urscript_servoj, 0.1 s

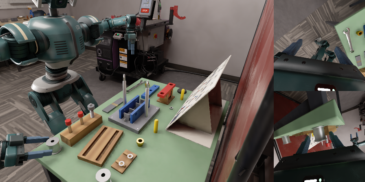R joints 76 89 -117 92 -1 55 -126, 380 -370 37, 39 84 -37, -91 42 0, 65. L joints 94 117 -78 136 -80 102 -114, 210 430 181, 0 0 -100, 71 -71 0, 110. Torso joints 352. Base. Camera 897 -572 522, -47 74 -49, 84 54 1
servoj([1.3185, 1.5496, -2.0374, 1.5976, -0.0160, 0.9522, -2.1952]) # right
rq_move(105) # right
servoj([1.6463, 2.0336, -1.3631, 2.3788, -1.3910, 1.7808, -1.9936]) # left
rq_move(0) # left
set_torso([0.352])
set_base([0.000, 0.000, 0.0000])

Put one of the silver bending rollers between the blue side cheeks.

servoj([1.3050, 1.5285, -2.0423, 1.5970, 0.0056, 0.9339, -2.2183]) # right
rq_move(117) # right
